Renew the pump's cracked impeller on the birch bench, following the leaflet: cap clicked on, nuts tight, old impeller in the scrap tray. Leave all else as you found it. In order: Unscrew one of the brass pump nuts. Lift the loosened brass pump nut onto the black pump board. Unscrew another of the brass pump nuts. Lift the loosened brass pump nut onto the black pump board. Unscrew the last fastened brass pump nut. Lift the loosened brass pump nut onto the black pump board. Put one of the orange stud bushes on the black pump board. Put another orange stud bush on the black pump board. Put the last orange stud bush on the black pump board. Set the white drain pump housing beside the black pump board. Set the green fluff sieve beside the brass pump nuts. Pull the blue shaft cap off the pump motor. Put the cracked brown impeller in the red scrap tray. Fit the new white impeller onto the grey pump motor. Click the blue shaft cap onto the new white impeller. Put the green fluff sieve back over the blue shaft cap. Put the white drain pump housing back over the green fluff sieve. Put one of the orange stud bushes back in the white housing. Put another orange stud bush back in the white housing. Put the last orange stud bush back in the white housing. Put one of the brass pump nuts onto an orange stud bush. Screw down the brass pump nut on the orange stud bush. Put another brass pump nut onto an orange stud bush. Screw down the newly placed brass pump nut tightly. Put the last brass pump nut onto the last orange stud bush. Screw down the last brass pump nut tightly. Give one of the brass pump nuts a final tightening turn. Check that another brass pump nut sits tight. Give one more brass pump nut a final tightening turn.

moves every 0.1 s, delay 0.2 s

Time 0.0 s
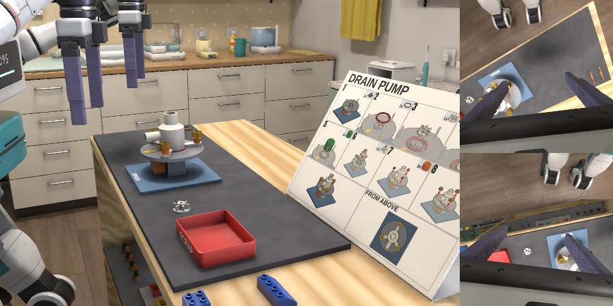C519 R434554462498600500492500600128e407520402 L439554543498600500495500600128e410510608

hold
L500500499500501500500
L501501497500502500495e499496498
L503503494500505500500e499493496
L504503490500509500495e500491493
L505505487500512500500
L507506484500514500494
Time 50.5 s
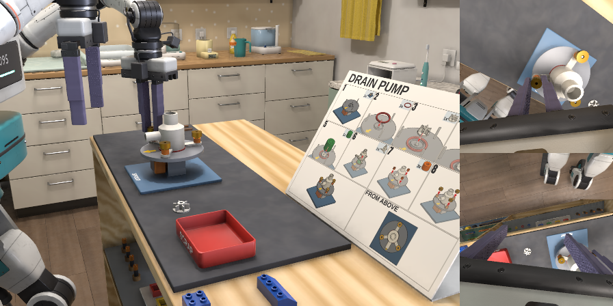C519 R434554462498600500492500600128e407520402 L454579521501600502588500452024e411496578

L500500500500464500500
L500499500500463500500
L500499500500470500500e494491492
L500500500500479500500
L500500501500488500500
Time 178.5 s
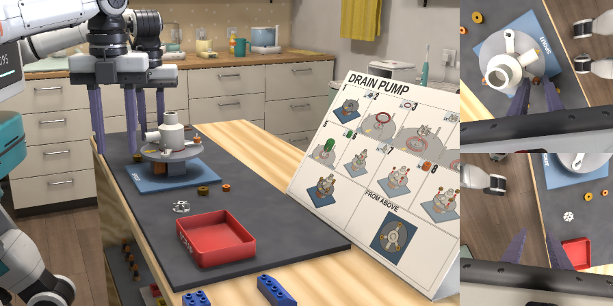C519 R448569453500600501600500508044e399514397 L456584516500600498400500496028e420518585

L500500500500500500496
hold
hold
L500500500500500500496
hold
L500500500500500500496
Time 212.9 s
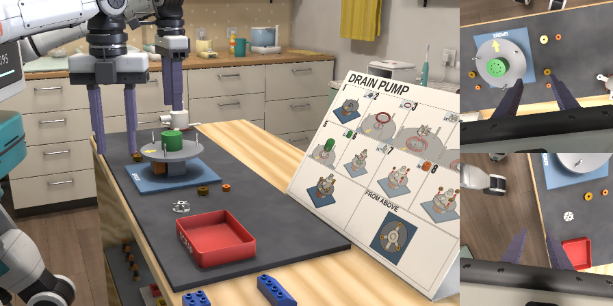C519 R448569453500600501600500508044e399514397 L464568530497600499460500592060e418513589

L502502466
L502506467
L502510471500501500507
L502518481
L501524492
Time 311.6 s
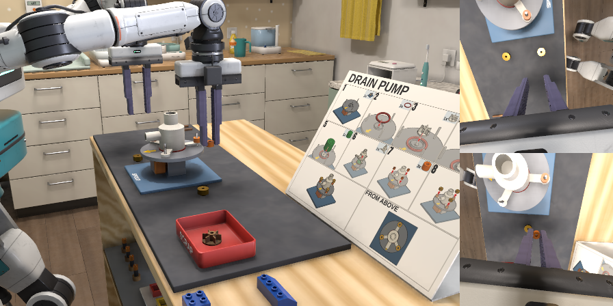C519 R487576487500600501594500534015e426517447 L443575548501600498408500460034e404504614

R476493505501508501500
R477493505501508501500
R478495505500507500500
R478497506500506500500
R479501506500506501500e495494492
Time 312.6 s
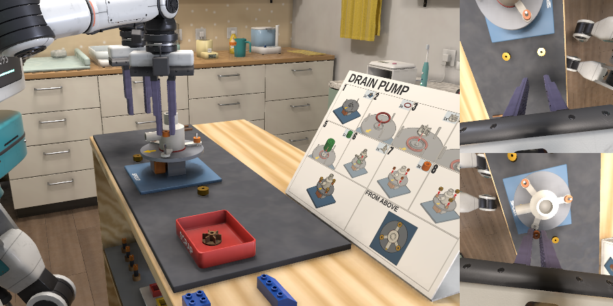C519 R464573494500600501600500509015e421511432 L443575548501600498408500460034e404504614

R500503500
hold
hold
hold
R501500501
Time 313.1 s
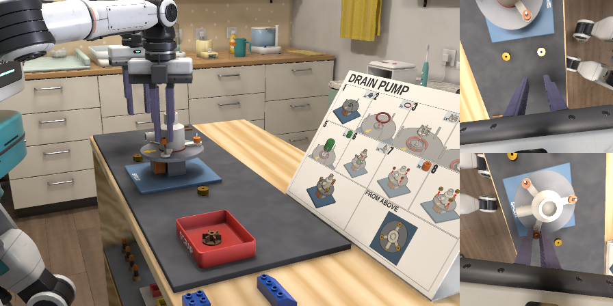C519 R464576494499600501600501508015e422512432 L443575548501600498408500460034e404504614

R501501502
R501501502500500499500
R501501501
R500502499
R500502499
R500503500
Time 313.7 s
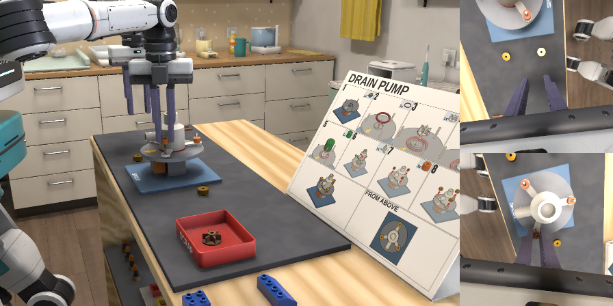C519 R464577494500600501600500508015e422512432 L443575548501600498408500460034e404504614

hold
hold
hold
R500502500
R500503500
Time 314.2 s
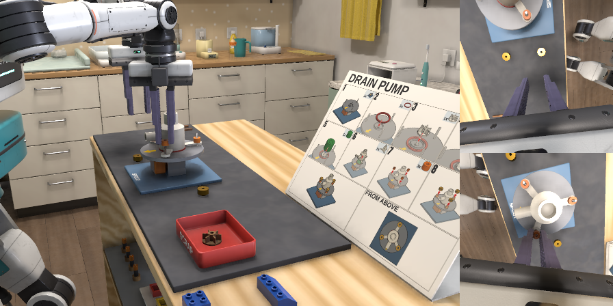C519 R464578494500600502600500508015e422513432 L443575548501600498408500460034e404504614

R500504500
R500505500
R500507500
R500507500
R500506500
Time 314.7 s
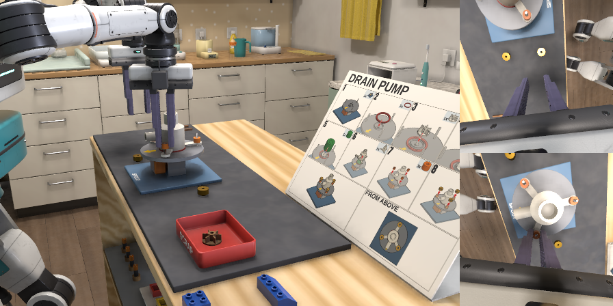C519 R464580494500600501600500508015e422514432 L443575548501600498408500460034e404504614

R500506500
R500505500
R500503500
hold
hold
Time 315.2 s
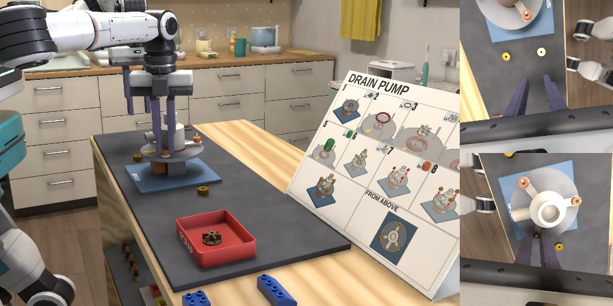C519 R464583494500600501600500508015e422515432 L443575548501600498408500460034e404504614

hold
hold
hold
R499500500500500500514
R499500500500500500512
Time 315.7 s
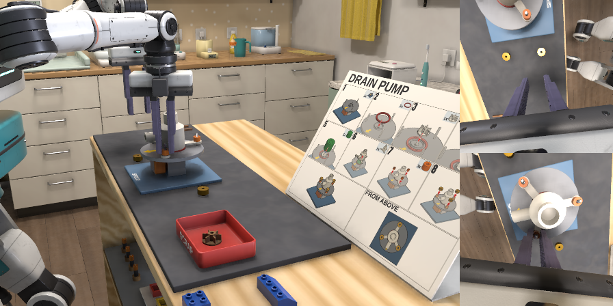C519 R464583494500600501600500508015e422515432 L443575548501600498408500460034e404504614

R500500500
hold
hold
hold
hold
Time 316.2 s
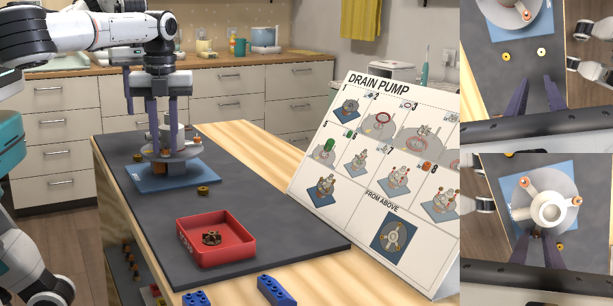C519 R464583494500600502600500508027e422515431 L443575548501600498408500460034e404504614

R500498499
R500494499500499500500
R500490500
R501486500500499500500
R501481500500498500500
R504483497500494500505
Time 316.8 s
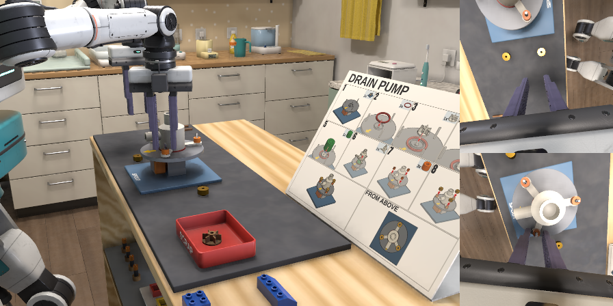C519 R464580494500600501600500509027e422514431 L443575548501600498408500460034e404504614

R510490492500488501500
R516497489500485500503
R517503488500484500500
R517505488500483500500
R517505489500483500500
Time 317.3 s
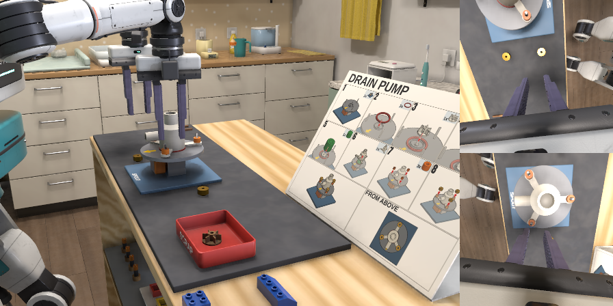C519 R469574490499600502596500528031e422513432 L443575548501600498408500460034e404504614

R517506489499483499504
R517509489499483499500
R516513490500484500505
R514517492500485500500
R512520494500487500500
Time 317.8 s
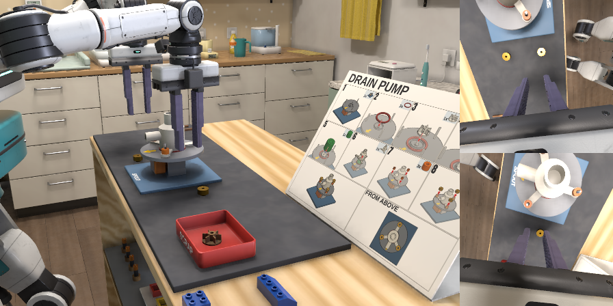C519 R478578483499600501582500558035e424517434 L443575548501600498408500460034e404504614

R509522496500490499500
R507524498500492499500
R505525498500493500500
R504523498500495500500
R502521499500497499500
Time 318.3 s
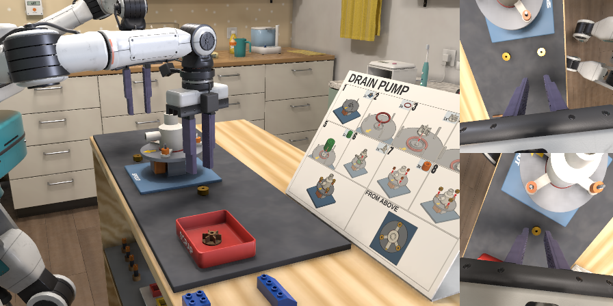C519 R483590480498600501567500574035e425524435 L443575548501600498408500460034e404504614

R500518499
R500515499
R500511499
R500508500
R500504500
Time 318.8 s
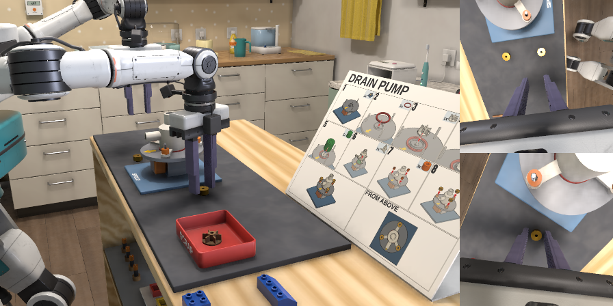C519 R484601480499600501564500576035e426529434 L443575548501600498408500460034e404504614

hold
hold
R501499500
R502499499500500500465
hold
R500500500
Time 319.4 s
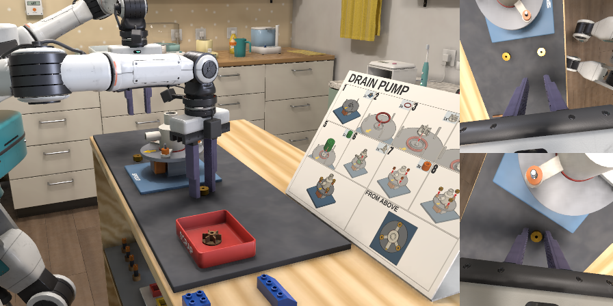C519 R484602479499600501565500576035e426530434 L443575548501600498408500460034e404504614

hold
hold
hold
hold
R500498500500499500500
R500496500500498500500
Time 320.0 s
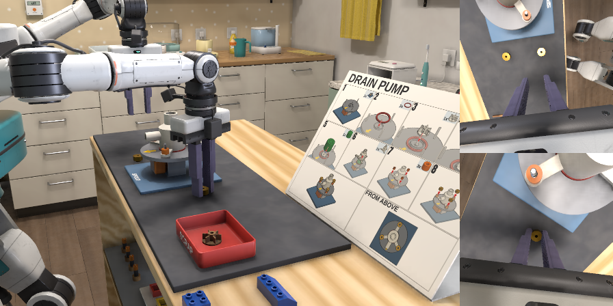C519 R485602479499600501564500576022e426530434 L443575548501600498408500460034e404504614

R500492500500496500500
R499489500500494500500
R499485500500492500500
R498482501500491501500
R498479501500490501500
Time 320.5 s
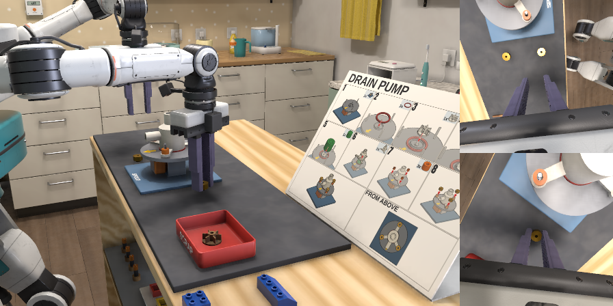C519 R484598479499600501558500581022e426529434 L443575548501600498408500460034e404504614

R499477501500488500500
R499477501500487500500e497486502
R498477501499486500500
R496478502499485500500
R494481504500484500500
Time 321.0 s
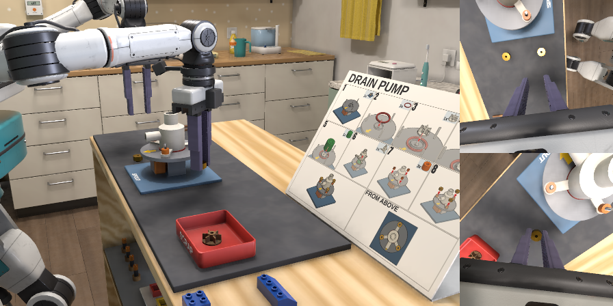C519 R484586479498600501539500592022e425523435 L443575548501600498408500460034e404505614

R492484506500483500500
R491487506500483500500
R490489506500483500500
R489490507500482501500
R488492507500482501500
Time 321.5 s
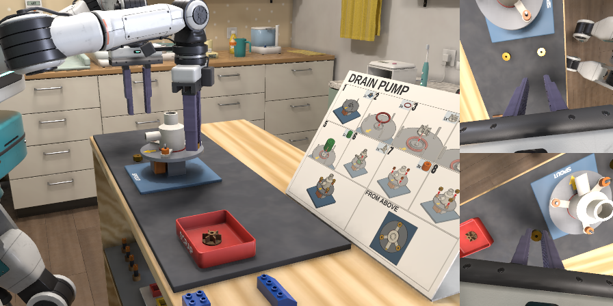C519 R480577481499600500508500600022e424518435 L443575548501600498408500460034e404505614

R488494507500483500500
R488494507500483500500
R488494507500483501500
R489495508500483501500
R488496508500483500500
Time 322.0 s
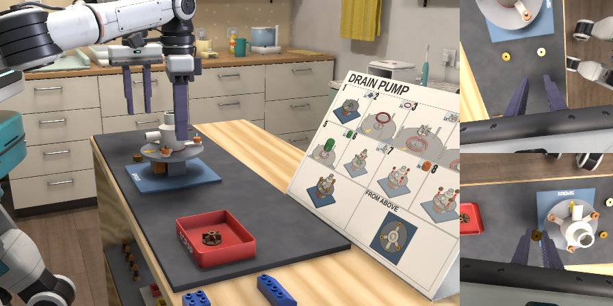C519 R474572485499600499473501596022e423516434 L443575548501600498408500460034e404505614

R487498508500483500500
R487500508501483500500
R487504509501484501500
R489508508500487501500
R493510505500492500500
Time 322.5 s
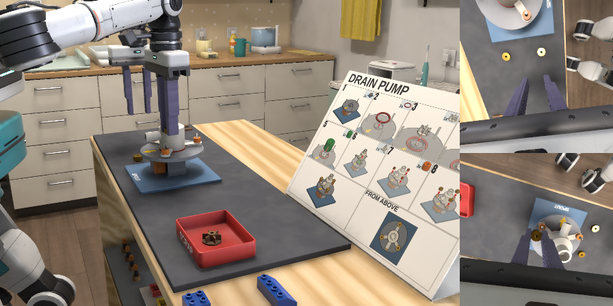C519 R468571489499600499443500582022e423516432 L443575548501600498408500460034e404505614

R497511501
R499508499
R500505500
hold
hold
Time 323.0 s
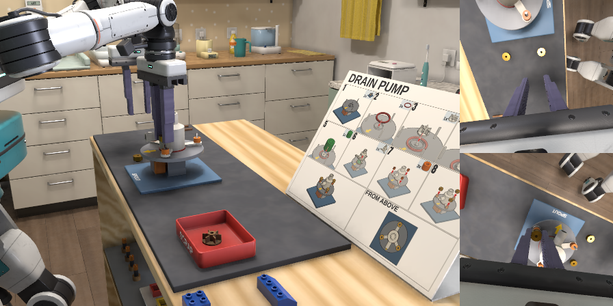C519 R465576491499600499435500576022e423519431 L443575548501600498408500460034e404505614

hold
R500500500
R500501501
hold
R500501500
R500501500
R500502500
hold
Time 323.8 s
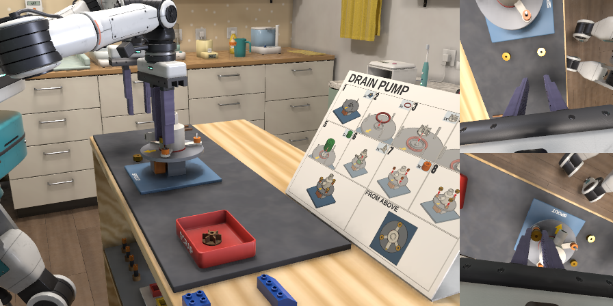C519 R465577491499600499436500576022e423519431 L443575548501600498408500460034e404505614

R500501500
hold
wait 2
R500501500
hold
R500502500
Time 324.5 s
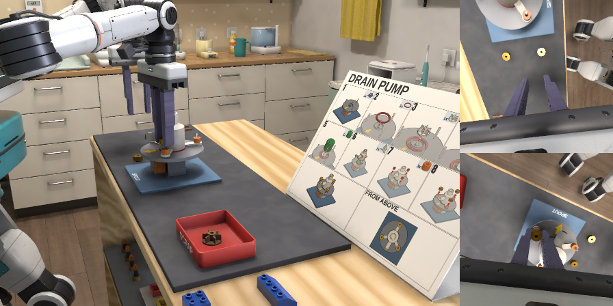C519 R465578491499600499436500576022e423519431 L443575548501600498408500460034e404505614

R500502500
R500502500
R500502500
R500502501
hold
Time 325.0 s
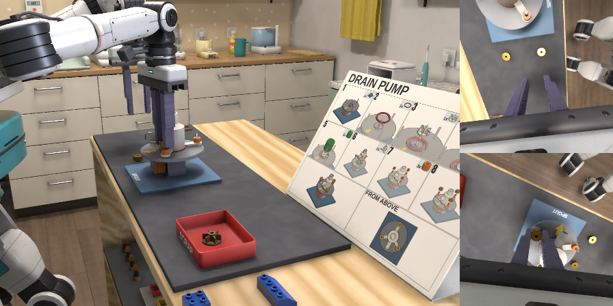C519 R465579491499600499436500577022e424520431 L443575548501600498408500460034e404505614

R500501501
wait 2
R500501501500503500500
R500501501500507500500
R500501501500513500500e499495501
R500501501500520500500
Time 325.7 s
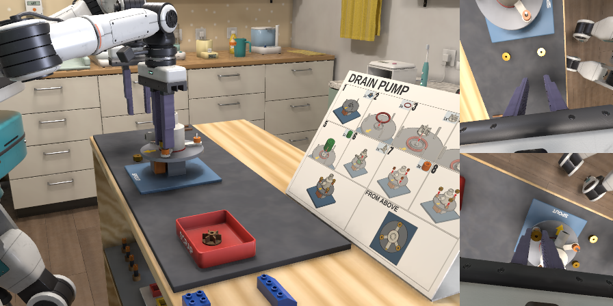C519 R465579491499600499438500579022e424520431 L443575548501600498408500460034e404505614

R500501501500528500500
R500501500500535500500
R500502500500540500500
R500502500500542500500
R500502500500543500500
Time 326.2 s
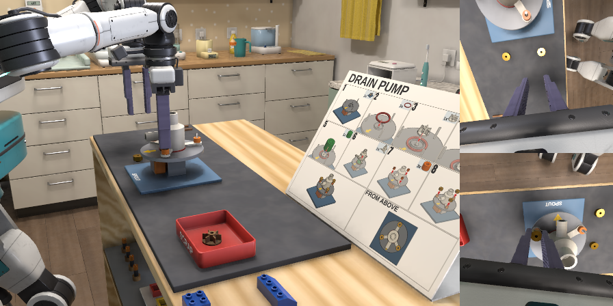C519 R464579492499600500484500599022e423518431 L443575548501600498408500460034e404505614

R500502500500544500500
R501502500500544500500e498493501
R501502500500544500500
R501502500500544500500
R500502500500544500500
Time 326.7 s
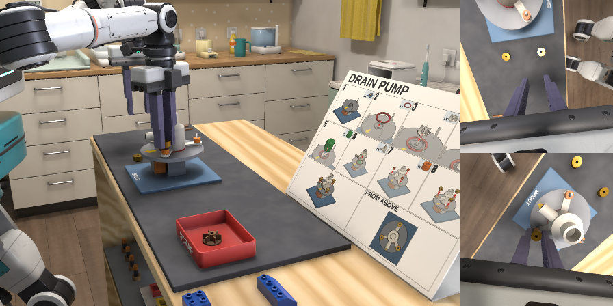C519 R463579493499600501563500578022e422516431 L443575548501600498408500460034e404505614

R500502500500544500500
R500502500500544500500
R500502500500544500500e498493502
R500501500500544500500 Le499497499
R500501500500544500500
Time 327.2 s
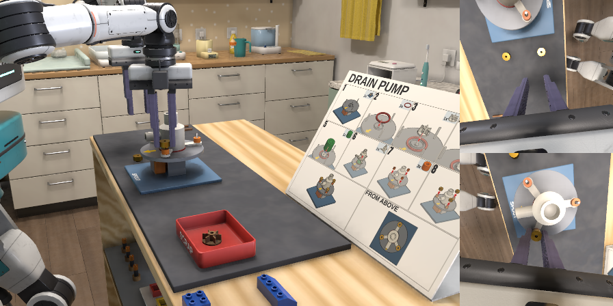C519 R464579494500600502600500505022e422513432 L443575548501600498408500460034e404505614

R500501500500544500500
R500501500500544500500
R500501500500544500500
R500501500500544500500
R500502500500544500500e497492502
